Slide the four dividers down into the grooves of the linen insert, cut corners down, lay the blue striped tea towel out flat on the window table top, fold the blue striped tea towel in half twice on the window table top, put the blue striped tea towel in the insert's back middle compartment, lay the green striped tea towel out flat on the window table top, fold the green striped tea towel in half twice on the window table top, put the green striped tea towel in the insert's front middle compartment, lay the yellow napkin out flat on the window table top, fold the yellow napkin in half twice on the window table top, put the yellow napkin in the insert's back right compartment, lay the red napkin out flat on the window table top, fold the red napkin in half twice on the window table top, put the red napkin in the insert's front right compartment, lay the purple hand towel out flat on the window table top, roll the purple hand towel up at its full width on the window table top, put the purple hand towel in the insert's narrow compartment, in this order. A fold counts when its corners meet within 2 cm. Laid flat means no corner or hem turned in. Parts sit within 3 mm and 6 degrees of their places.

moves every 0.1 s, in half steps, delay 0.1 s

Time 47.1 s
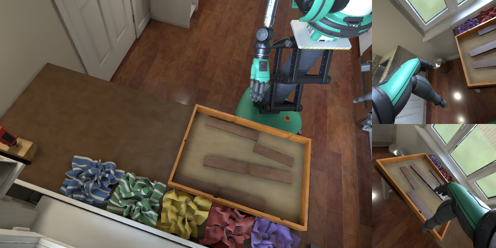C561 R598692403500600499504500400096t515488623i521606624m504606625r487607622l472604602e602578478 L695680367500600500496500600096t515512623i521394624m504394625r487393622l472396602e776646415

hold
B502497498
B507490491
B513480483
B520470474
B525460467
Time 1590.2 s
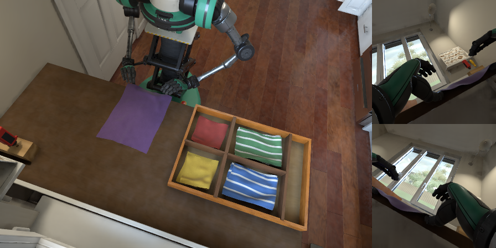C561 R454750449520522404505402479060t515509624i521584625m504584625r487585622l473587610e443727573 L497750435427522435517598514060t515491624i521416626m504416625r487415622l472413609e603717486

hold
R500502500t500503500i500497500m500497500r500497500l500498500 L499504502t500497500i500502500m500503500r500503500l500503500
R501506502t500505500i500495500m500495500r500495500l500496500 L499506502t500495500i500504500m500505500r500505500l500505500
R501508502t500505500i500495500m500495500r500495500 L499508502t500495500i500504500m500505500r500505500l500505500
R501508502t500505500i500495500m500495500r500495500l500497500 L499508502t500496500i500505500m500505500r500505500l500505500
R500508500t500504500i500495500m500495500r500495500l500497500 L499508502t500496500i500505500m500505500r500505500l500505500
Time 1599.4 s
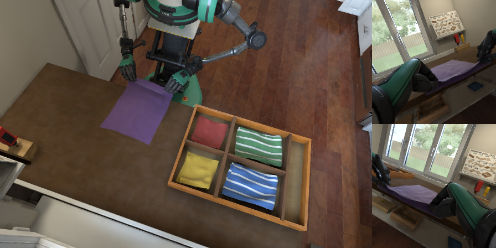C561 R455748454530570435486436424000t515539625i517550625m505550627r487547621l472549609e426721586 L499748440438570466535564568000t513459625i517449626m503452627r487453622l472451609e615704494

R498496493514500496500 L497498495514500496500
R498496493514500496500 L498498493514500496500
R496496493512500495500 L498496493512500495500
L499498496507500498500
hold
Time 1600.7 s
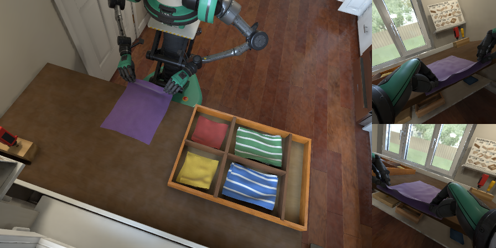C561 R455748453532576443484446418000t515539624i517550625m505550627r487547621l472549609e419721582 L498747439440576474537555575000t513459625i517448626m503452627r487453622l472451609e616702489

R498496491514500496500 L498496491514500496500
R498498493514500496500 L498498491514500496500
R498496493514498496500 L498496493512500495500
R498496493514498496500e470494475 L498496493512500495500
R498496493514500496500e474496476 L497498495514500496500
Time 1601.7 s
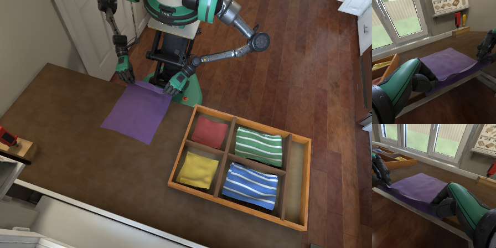C561 R454747450539584462481468407000t515539624i517550625m505550627r487547621l472549609e408720570 L497747436447584493540533586000t513459625i517448626m503452627r487453622l472451609e614697479

R496500493514500496500 L498500493514500496500
R498500491514500496500 L498500493514500496500
R498502493513500498500 L498502493514500496500
R496504493513500498500 L498504493514500496500
R496504493514500496500 L498504491512500495500
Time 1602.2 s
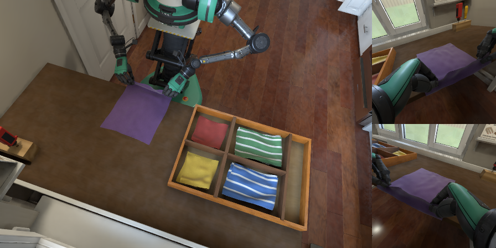C561 R453748449542587473480480404000t515540624i517550625m505550627r487547621l472549609e405720564 L496747434450587504541520589000t513459625i517448626m503452627r487453622l472451609e613696475

R498502493512500495500 L498502491512500495500
R498502493512500495500 L498502493512500495500
R498504493514500496500 L498502493514500496500
R498504493514500496500 L498504493514500496500
R498504493514500496500 L498504493513500498500
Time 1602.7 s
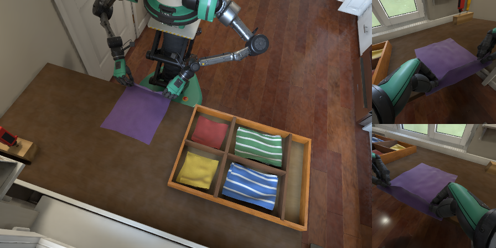C561 R453749447545588483479492403000t515540624i517551625m505550627r487547621l472549609e403720558 L496748433454588514542508591000t513458625i517448626m503452627r487453622l472451609e610696472

R496502491512500495500 L498504493513500498500
R498502491512500495500 L498502491512500495500
R498504493514500496500 L498504491512500495500
R498504493513500498500 L496502491514500496500
R498504493513500498500 L498504491514500496500
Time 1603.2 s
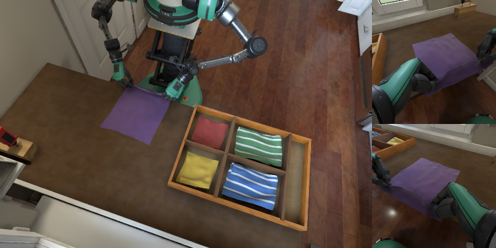C561 R452750445549587493479504402000t515540624i517551625m505550627r487547621l472549609e402721552 L495750431457587524542496591000t513458625i517448626m503452627r487453622l472451609e608696469

R498504493514500496500 L498502493512502495500
R498504493514500496500 L498504493512500495500
R498502493512500495500 L498504493514500496500
R498502493511500497500 L500504494511500497500
R500502494509500496500 L497500495509500498500
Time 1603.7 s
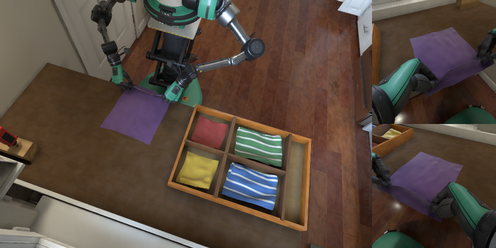C561 R452751444552585503479516404000t515540624i517551625m505550627r487547621l472549609e402722546 L495751429460585534542484589000t513458624i517448626m503452627r487453622l472451609e605697466

R499502498507500498500 L499502498507500498500
R499500498 L498500499505500497500
R496500499502500501500
L500500500
hold
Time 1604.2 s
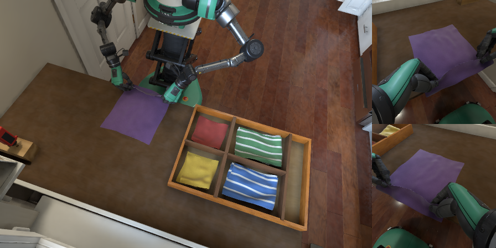C561 R451752443553584507480521404000t515540624i517551625m505550627r487547621l472549609e403722543 L495751429462584538541479589000t513458624i517448626m503452626r487453622l472451609e603698464

R500500500
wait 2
R499500498 L499500496
R498498493 L498498491
R495498488 L498498487
R494498486 L496498484
R496498486501500498500 L496498484
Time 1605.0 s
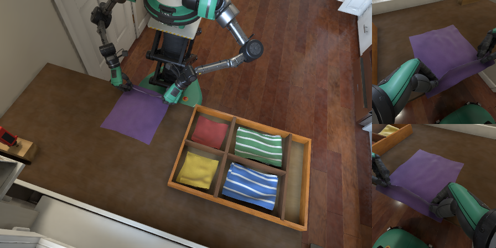C561 R451751442553584507480521404000t515540624i517551625m505550627r487547621l472549609e403722542 L494751427462584538541479589000t513458624i517448626m503452626r487453622l472451609e602698464

R498498491 L499498489
R499498496 L499498496499500502500
hold
hold
hold
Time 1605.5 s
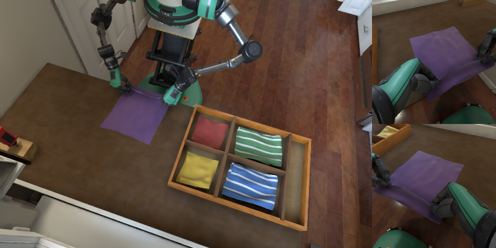C561 R450751440554584507480521404000t515540624i517551625m505550627r487547621l472549609e403722540 L494751425461584538542480589000t513458624i517448626m503452626r487453622l472451609e601698463

R500498500498500501500t502522491 Lt504478491m501507496
Rt501511495i504494497m499499497r499507502l498507502 L502498501498500499500t503489495i504507498m501499498r499493501l498493501
R498496501496498501500t500492500i503509501m499513500r499517502l498518502 L502498501496500501500t502509500i503491501m500484500r499482501l498483502
R498496501493498502500t499477500i503522500m499522499r499526501l500524501 L500496500495500503500t501524500i502479500m500472501r499476500l499477501
R499496502493500502500t499474500i501525499m500525500r501518499l502522499 L499496502495500503500t500527500i501476498m500479499r500478499l502479499
R500496500493500502500t499483500i501517499m500514499r502508498 L499496502493500502500t500518500i501483499m501488499r501488499
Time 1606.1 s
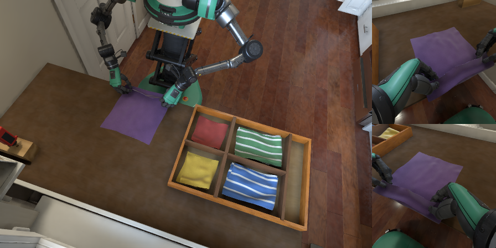C561 R450751440553585505480518404014t516532624i520561626m504562626r486564623l470566611e403722541 L494751425460585536542482589014t515467624i520439627m503436627r486436623l470434611e602698463

R500498500495500503500t500494500m500506499r501507499l501507499 L499496502t500506500i501493499m501495499r501493499l501493498
R500496500495500503500 L499496502496500501500m500497500
R501496502496500501500 L499496502496500501500
Rt500501500
L500498500498500501500
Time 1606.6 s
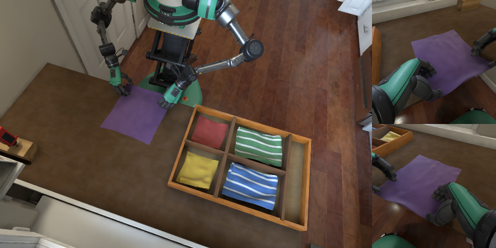C561 R450750440551586500480512403047t515516624i521577625m504577625r487578622l472580610e403722543 L494750425459586531542487590046t515484625i521423625m504423625r487422621l472420609e603698464

hold
hold
hold
Le496514507
Le493534519
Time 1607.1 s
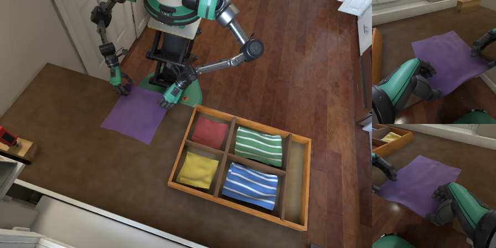C561 R450750440551586500480512403046t515516624i521577625m504577625r487578622l472580610e403722543 L494750425459586531542488590046t515484625i521422625m504423625r487422621l472420609e603698465

R500500500 Le488548528
L500500500e484554533
Le479556536
Le475558539
Le470560541
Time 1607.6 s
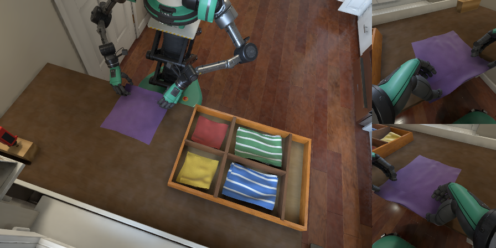C561 R450750440551586500480512403046t515516624i521577625m504577625r487578622l472580610e403722543 L494749425459586531542488590046t515484625i521422625m504423625r487422621l472420609e600709472

Le463560543
Le464550538
hold
hold
hold
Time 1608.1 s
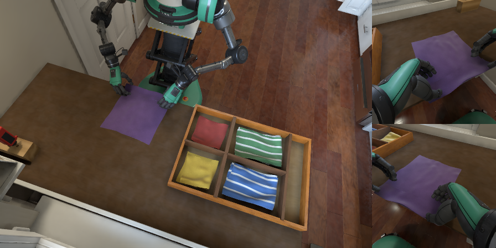C561 R450750440551586500480512403046t515516624i521577625m504577625r487578622l472580610e403722543 L494750425459586531542488590046t515484625i521422625m504423625r487422621l472420609e593722481

R501500502496500501500t500498500i500502500m500502500r500502500l500502500 L499500504498500501500t500502500i500498501m500498500r500498500l500498500
R503500505493500502500 L500500506494500500500
R504500507491500504500 L501500511491500502500i500499500
R508498509488500505500 L501498513488500505500
R509500511486500504500 L500500515486498506500
R509498513484500506500 L499500516484498506500
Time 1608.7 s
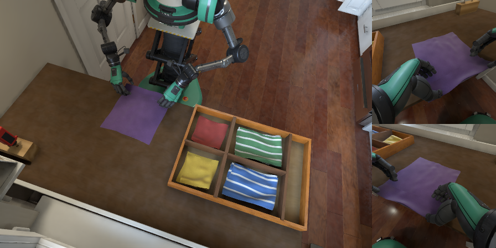C561 R451750441549587495480506402049t515515624i521579625m504579625r487580622l472582610e403722547 L494750427457587526542494590049t515485625i521421625m504421626r487420621l472418609e595722483

R511498513482500505500 L499500516482500505500
R511498513482500505500 L499498516482500505500
R509502511482502505500 L500500515482500505500
R509502511482502505500 L500500515482500505500
R507502510484500506500 L501502513482500505500
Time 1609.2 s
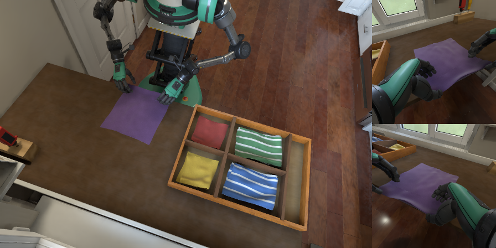C561 R453750443545587481479489403049t515515624i521579625m504579625r487580622l472582610e404722555 L494750430453587512541510590049t515486625i521421625m504421626r487420621l472418609e599722491

R506502508484500506500 L501502511484500506500
R504506507482500505500 L502504509484500506500
R507506506482500505500 L500504506484500506500
R507504506482500505500 L500504506482500505500
R505504505484500506500 L500504508482500505500
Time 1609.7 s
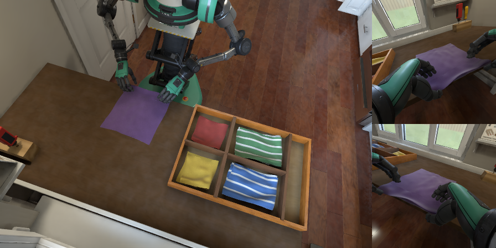C561 R454751445540585466480472406049t515515624i521579625m504579625r487580622l472582610e409723564 L494750432448585497540528587049t515486625i521421625m504421626r487420621l472418609e601722501

R502506507484500506500 L500506508482500505500
R505506505482500505500 L498506508484500506500
R505504505482500505500 L500506506484500506500
R505504505484500506500 L500506506482500505500
R505504505484500506500 L500506506482500505500
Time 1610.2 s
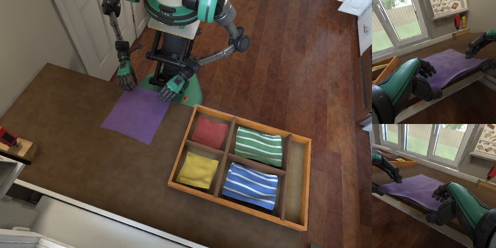C561 R455752446536581454482458411049t515515624i521579625m504579625r487580622l472582610e413724570 L493751434444582485539541582049t515486625i521421625m504421626r487420621l472418609e600724508

R505504505482500505500 L498506506483500508500
R503506505482500505500 L498506506483500508500
R501508502482500505500 L498508506482500505500
R502508501482500505500 L499506504482500505500
R500508500484500506500 L500508500484500506500
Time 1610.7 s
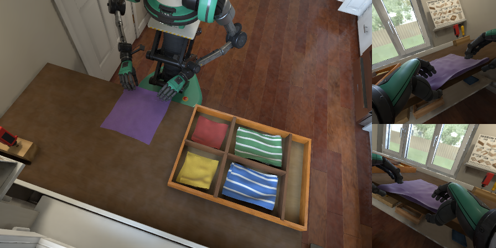C561 R456753446532575442485444419049t515515624i521579625m504579625r487580622l472582610e421726575 L493753435440575473537556574049t515486625i521421625m504421626r487420621l472418609e597725518

R501508498484500506500 L500508500484500506500
R502510499482500505500 L498508499482500505500
R502510501482500505500 L498508501482500505500
R502508501484500506500 L498508501484500506500
R502508501486500506500 L498506499486500506500
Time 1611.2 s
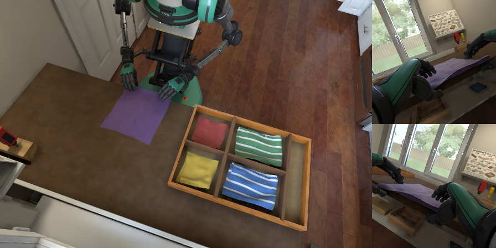C561 R456755446529566431488431429049t515515624i521579625m504579625r487580622l472582610e428727578 L493755434437567462534569564049t515486625i521421625m504421626r487420621l472418609e593727525

R502506501488500505500 L500506500488500505500
R500506500491500502500 L500506500491500502500
R500502500494500500500 L498504499493500502500
hold
L500500500
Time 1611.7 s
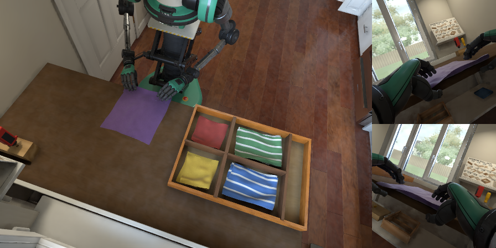C561 R456756446527560425491424436049t515515624i521579625m504579625r487580622l472582610e433729579 L492756434434561455531576557049t515486625i521421625m504421626r487420621l472418609e589728528

hold
hold
Rt500503500i500497500m500497500r500497500l501498500 L499498502t500497500i500503500m500503500r500503500l500505500
R498498499t500506500i500495500m500495500r500495500l501496500 L501496502t500494500i500505500m500505500r500505500l500507500
R498498501499502502500t500505500i500495500m500495500r500495500 Li500505500m500505500r500505500l500507500
Rt500504500i500495500m500495500r500495500l500497500 L501498502t500495500i500505500m500505500r500505500l500506500
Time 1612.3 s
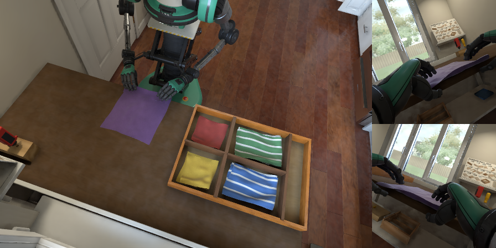C561 R456756446527560425490424436044t515517624i521577625m504576625r487577622l473580610e433729579 L492755434434560455531576557044t515483625i521423625m504424626r487423621l472423609e589728528

Rt500503500i500496500m500495500r500495500l500497500 L501498502t500496500i500505500m500505500r500505500l500506500
R502498501t500503500i500496500m500495500r500495500l500497500 Lt500496500i500505500m500505500r500505500l500505500
Rt500503500i500496500m500495500r500495500l500496500 Lt500495500i500505500m500505500r500505500l500505500
Rt500504500i500496500m500495500r500495500 Lt500495500i500505500m500506500r500505500l500505500
Rt500504500i500496500m500495500r500495500l500496500 Lt500495500i500505500m500506500r500505500l500505500
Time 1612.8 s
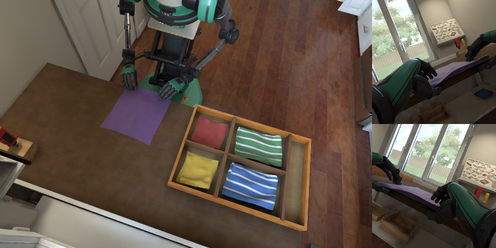C561 R456756446526560424491424436031t515523624i521570625m504568625r487569622l473575610e434729579 L493755435434560455531576557029t515476625i521431625m504432626r487431621l472432609e589728529

Rt500504500i500496500m500495500r500495500l500496500 Lt500495500i500505500m500506500r500505500l500505500
Rt500504500i500496500m500495500r500495500l500496500 Lt500495500i500505500m500506500r500505500l500505500
Rt500504500i500496500m500495500r500495500l500495500 Lt500495500i500505500m500506500r500505500l500504500
Rt500504500i500495500m500495500r500495500l500495500 Lt500495500i500505500m500506500r500505500l500504500
Rt500504500i500495500m500495500r500495500l500494500 Lt499494500i500506500m500506500r500505500l500504500
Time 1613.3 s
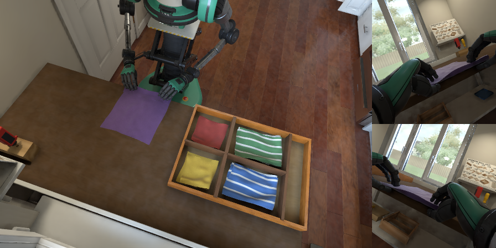C561 R456756446526560424491424436018t515529624i521563625m504560625r487561622l472568610e434729579 L493755435434560455531576557012t516468625i521439626m504441626r487439622l472440609e589728528

Rt500504500i500495500m500495500r500495500l500494500 Lt499494500i500506500m500506500r500505500l500504500
Rt499504500i500495500m500495500r500495500l500494500 Lt500494500i500506500m500506500r500505500l500505500
Rt499505500i500495500m500495500r500495500l500494500 Lt500494499i500506499m500506499r500505500l500505500
Rt500505500i500495500m500495500r500494500l500494500 Lt500492499i500507499r500505500l500505500
Rt500505500i500495500m500494500r500494500l500494500 Lt501493498i499503499m501503498r500506500l500504500
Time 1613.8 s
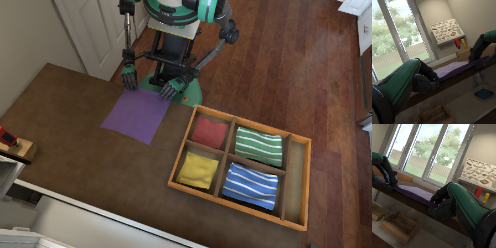C561 R456756446526560424491424436004t515535624i521555626m504553626r487553622l472559610e434729579 L493755435434560455531576557001t515463626i522447626m504448627r487447622l472447609e589728528

Rt500501499i500494499m500494499l500494500 Lt501489496i499505498m501505497
Ri500494498m500497498l501494499 Lt501484495i499508497m501506497r501504499
Rt500509498i499497499m501496498 Lt502483494i499509497m500506497r501504498
R500504500501500498500t501514497i499497499m501495498
Rt501515496i499496498m501494497r501496498
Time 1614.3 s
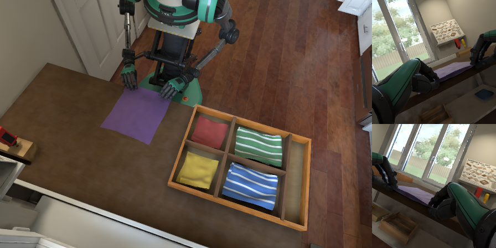C561 R456755446525560424491423437001t515535625i521550625m504551627r487550623l473549609e434729579 L493755435434560455531576557000t514463625i521448626m504449626r487450622l472451609e589728528

Rt501512496i500496498m500494497
Rt501513496
R500506500
Rt501510497i499496499m501495498
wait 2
Rt501512497i500495498
Rt501513496i500494498m501494497 L501502498502500499500
R498504499506500500500t501514496 L501500498505500497500
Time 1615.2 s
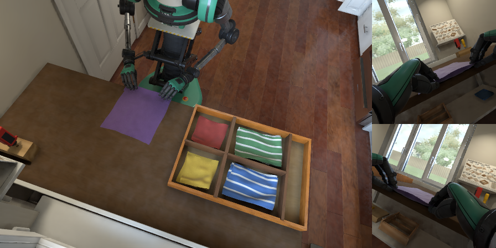C561 R456755446526559424490423437000t515536625i521551626m504551627r487549622l473549609e434729579 L493755435434560455531576557000t514463625i521448626m503449626r487450622l472451609e589728528

R499502498509500496500t501510497i499495498r500498499 L499498498509500496500
R499498496514500496500t501512497 L497496495511500497500
R497496495516500494500t501513496i499494498 L498494493514500496500
R495494495516500494500t501512496i500495498r501498499 L498492493516500494500
R495492495516500494500t500510497 L498490493518500495500
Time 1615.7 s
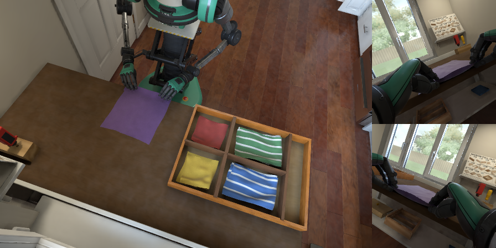C561 R456754445528566431488431429000t515536625i521551626m504551626r487547622l473549609e429728578 L492754434437567462534569564000t514463625i521448626m503449626r487453621l472451609e593727524

R498490493518500495500m500495498 L498490493518500495500
R498488493519500493500 L498488491518500495500t502485496i499507498m501505498
R496488493519500493500t500511497e456490479 L498490491518500495500t502484495m501506498
R496488493518500495500m500496498e455490475 L496490491518500495500
R498490493518500495500t500508498i499495499r500501500 L496492493516500494500i500508497
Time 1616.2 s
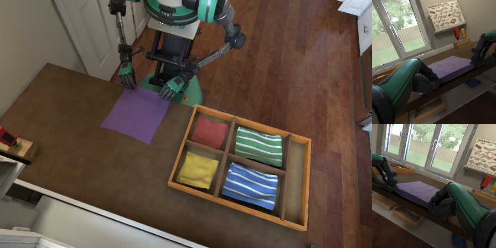C561 R455752444532574441485443419000t515537625i521552626m504549626r488546621l473549609e421726574 L492752432440575472537557574000t514463626i521448626m504450626r487454621l472451609e596726516

R498492491516500494500 L498492491517500492500t502483495
R496494491516500494500 L498492491519500493500
R494494490518500495500t500509497 L497492489518500495500i499508497e509490453
R494494490518498495500r500501500 L496492491518500495500e509490455
R496492491518498495500 L499492489516500494500t501483494e506492458
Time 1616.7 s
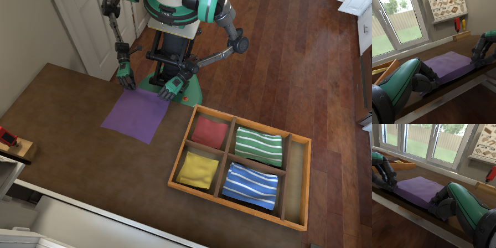C561 R454751442536581453482457412000t515536625i521552626m504548626r488547621l473549609e412725567 L491750430444581484539543581000t515462626i522447626m504449627r487454621l472451609e599725505

R496494491519500493500 L498494491516500494500e501494459
R497494489519500493500t500510497i500494498 L497494489518500495500e499494460
R497494489518500495500t500509497r500501500 L497492489519500493500
R497494489518500495500 L496494491519500493500
R497496489518500495500i499495498 L496496491518500495500
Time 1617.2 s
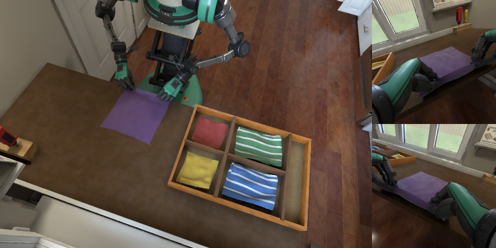C561 R454750440541585467480473406000t515536625i522552626m504548625r488549621l473549609e406723559 L491749428449586498541527587000t515462626i522447626m504449627r487454621l472451609e599723495

R495498488516500494500 L497498489518500495500
R495500488516500494500r500501500 L498500485516500494500
R496502486518500495500t500509498 L496500484516500494500
R494502486518500495500 L496500486518500495500
R494500486518500495500 L497502489518500495500
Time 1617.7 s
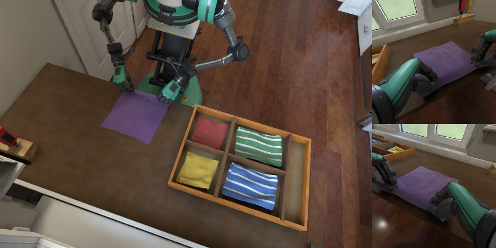C561 R453750437546587482479491403000t515537625i521552626m504549626r488550621l473549609e403722548 L490749425453587513542509590000t515462626i522447626m504449627r487454621l472451609e595722485

R496502486518500495500r500501500 L497502489518500495500
R496502486518500495500e493494465 L496500486517500492500
R495500488518500495500 L496500486517500492500
R493500488518500495500 L496502486518500495500
R495502488519500493500r500501500 L496502486518500495500
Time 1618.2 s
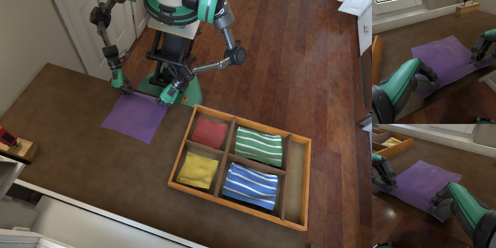C561 R452750435549587495479506402000t515537625i521552626m504549626r488551621l473549609e402721541 L489750423458587525542494591000t515462626i522447626m504449627r487454621l472451609e591722479

R497502489516500494500 L496500486516500494500
R497500489514500496500 L497500489514500496500
R498500491509498496500 L498500493511500497500
R499498496507500498500r500501500 L499500496507500498500
R501500498504500499500 L499500498
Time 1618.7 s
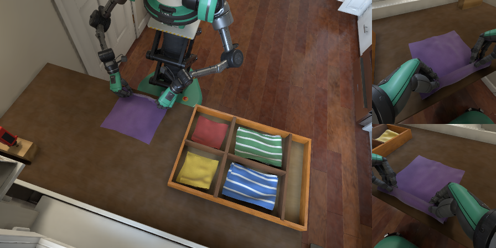C561 R451751432554584506480519404000t515537625i521552626m504549626r488552621l473549609e403721533 L488750420461584537541481589000t515462626i522447626m504449627r487454621l472451609e586722474

L498500499502500499500
L500500500
Rr500501500 L500500500500500500500
hold
hold
hold
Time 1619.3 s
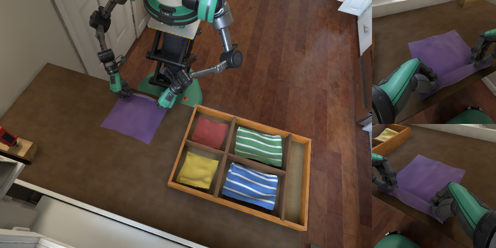C561 R451751432554584507480520404000t515537625i521552626m504549626r488553621l473549609e403721532 L488750420461584538541479589000t515462626i522447626m504449627r487454621l472451609e585722473

R499498498r500501500 L499498498
R497496495502500499500 L498496493502500499500
R496492491504500499500 L496494486
R496492486507500498500 L497494482504500499500
R494496484507500498500r500501500 L497496482504500499500
R494500484507500498500 L497498482506500500500
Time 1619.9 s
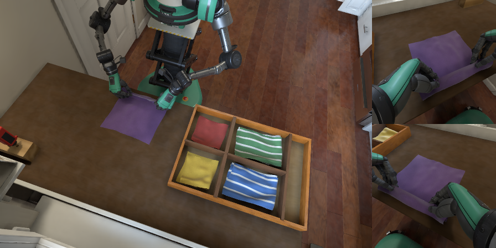C561 R451750430554583509480523405000t515537625i521552626m504549626r488554621l473549609e403721530 L487749418462584539541477588000t515462626i522447626m504449627r487454621l472451609e583721471

R494504484506500500500 L496504484507500498500
R496506486506500500500 L496508486507500498500
R495506488504500499500r500501500 L495506488
R496504491502500499500 L498504491502500499500
R497502495
